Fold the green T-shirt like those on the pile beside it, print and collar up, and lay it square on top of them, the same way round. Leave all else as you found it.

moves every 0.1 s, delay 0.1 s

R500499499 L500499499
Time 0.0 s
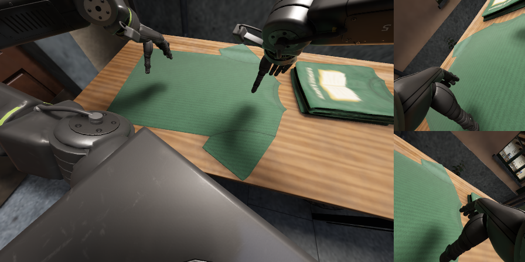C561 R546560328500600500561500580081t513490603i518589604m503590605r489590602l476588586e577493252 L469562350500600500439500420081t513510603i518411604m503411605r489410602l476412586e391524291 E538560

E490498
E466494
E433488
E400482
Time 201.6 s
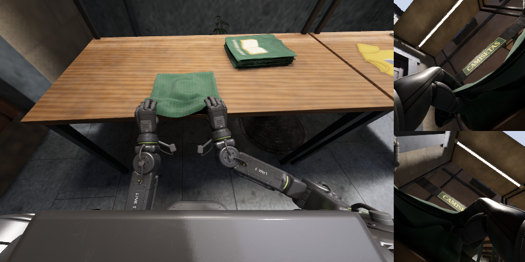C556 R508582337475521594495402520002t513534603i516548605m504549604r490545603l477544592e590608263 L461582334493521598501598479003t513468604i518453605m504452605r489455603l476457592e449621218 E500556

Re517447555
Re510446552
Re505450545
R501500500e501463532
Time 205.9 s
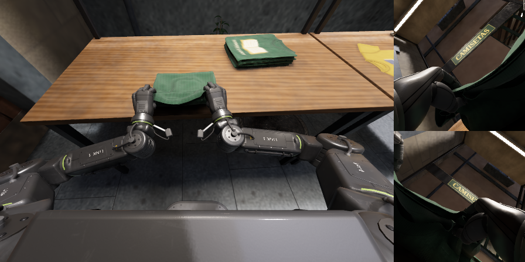C556 R508576346477546586489411544002t513533603i516548605m504548604r490545603l477544592e596583289 L460576344495546589502589454003t513468604i518453605m504452605r489456603l476457592e391585269 E500556

R495485516484501496500 L496486518483501499500
R495485515482502496500 L496485519481502500500
R494485514481503496500 L495485519480503500500
R494486514481503496500i501484494 L495485519480503500500
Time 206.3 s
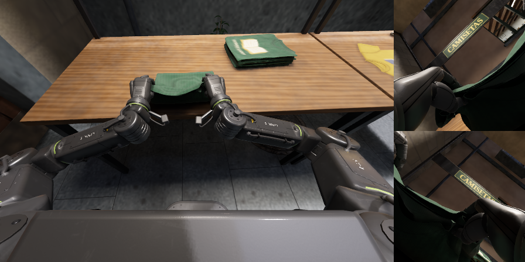C556 R506573351480560577485420559002t513533603i516548605m504548604r490545603l477544592e592580293 L458573349496561579502579439003t513468604i518453605m504452605r489456603l476457592e390580274 E500556

R493486513481503496500e487464525 L495486517481503500500
R491487511482502496500e493427529 L495487517482503500500
R495487511483503496500t502525487m500492497r500497500e498417525 L495488516483503500500
R497488511484503497500t502526487e496429518 L495488515484503500500
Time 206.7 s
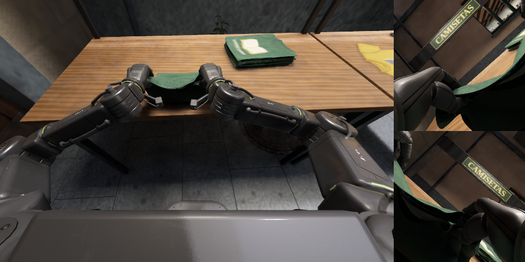C556 R504570355485575564484434574002t514533603i518547605m504548604r490545603l477544592e588570301 L457570355499576565500565424003t514468604i518453605m504452605r489456603l476457592e391573279 E500556

R499488511484504497500l500499500e492450511 L495488514485503500500e501477513
R497489509485503497500i498484493r500498499e489464509 L496489513486503500500e500474512
R496490508487502497500e488472507 L496491512487502500500e500473511
R496492506489502498500e489477505 L496492511489502500500e502477510
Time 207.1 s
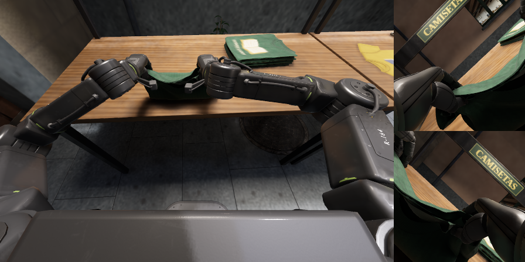C556 R503567358490585551485448584002t514532604i519547605m504547604r489544603l476544592e586551306 L455567359501586551498551414003t514468604i518453605m504452605r489456603l476457592e391567283 E500556

R497493504492501499500t502527486 L497494507492501500500e502485507
L499495504e501491504
hold
hold
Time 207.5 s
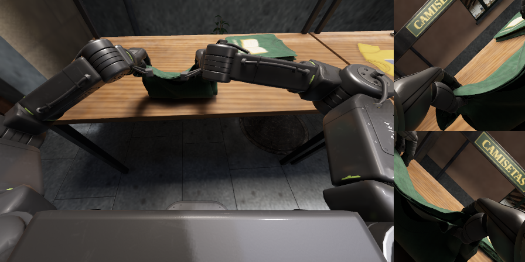C556 R502565360493590542485457589002t514532604i520546605m504547604r489544603l476543592e583545307 L454565362501591542496542410003t514468604i518453605m504452605r489456603l476457592e391561285 E500556

hold
L500499499
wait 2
R501499499 L500498499
R501495499e499497500 L500495499e501496501
R501489499e499490500 L501488499e500490501
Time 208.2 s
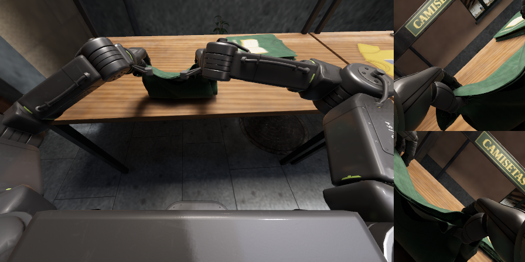C556 R502565360493591542485458589002t514532604i520546605m504547604r489544603l476543592e583544307 L454565362501591542496542409003t514468604i518453605m504452605r489456603l476457592e391561285 E500556

R501481499e499483500 L501481499e501483501
R501473499e499475500 L501473499e501475501
R500466499e499469501 L500466499e501470501
R500463499e499467501 L500463499e501467502
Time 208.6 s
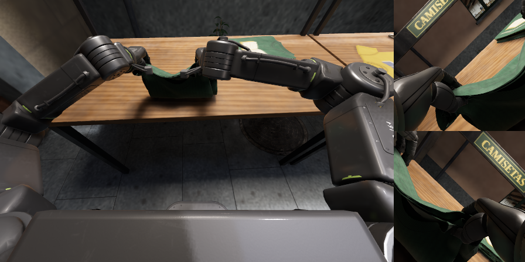C556 R502564360493591542485458589002t514532604i520546605m504547604r489544603l476543592e583544307 L454564362501591542496542409003t514468604i518453605m504453605r489456603l476457592e391560285 E500556

R500466499e499469501 L500465499e501469501
R501468498e499470500 L501468499e501470501
R501468498e499470500 L501468499e501470501
R501468499e499470500 L501468498e501470501
